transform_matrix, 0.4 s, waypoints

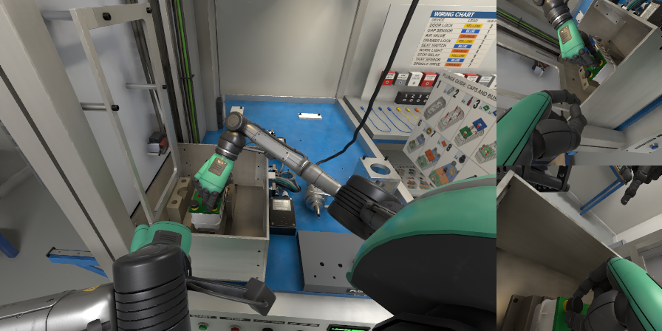R 489 -235 981, 19 12 -98, -50 86 1, 8, tips 16 30 124, 16 62 126, 7 45 62, -10 42 56, -22 41 51. L 319 -62 1073, 26 25 -93, -83 55 -9, 0, tips 33 -78 95, 29 -110 121, 5 -40 64, -10 -37 59, -22 -38 54. Base. Head -36 36. Camera 83 -51 1437, 65 -47 -60, -58 -81 2
right matrix: -0.842 -0.505 0.188 0.489 -0.491 0.863 0.117 -0.235 -0.221 0.006 -0.975 0.981; gripper: 0.008; thumb: 0.016 0.030 0.124; index: 0.016 0.062 0.126; middle: 0.007 0.045 0.062; ring: -0.010 0.042 0.056; little: -0.022 0.041 0.051
left matrix: -0.489 -0.832 0.263 0.319 -0.799 0.548 0.247 -0.062 -0.349 -0.090 -0.933 1.073; gripper: 0.000; thumb: 0.033 -0.078 0.095; index: 0.029 -0.110 0.121; middle: 0.005 -0.040 0.064; ring: -0.010 -0.037 0.059; little: -0.022 -0.038 0.054
base: 0.000 0.000 0.000
head: -0.621 0.620

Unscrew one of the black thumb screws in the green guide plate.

right matrix: -0.719 -0.676 0.162 0.490 -0.658 0.737 0.154 -0.235 -0.224 0.004 -0.975 0.980; gripper: 0.000; thumb: 0.017 0.047 0.120; index: 0.018 0.047 0.120; ring: -0.010 0.044 0.055; little: -0.022 0.042 0.050
left matrix: -0.490 -0.831 0.262 0.319 -0.799 0.549 0.246 -0.063 -0.349 -0.089 -0.933 1.073; index: 0.029 -0.109 0.121; ring: -0.009 -0.038 0.060
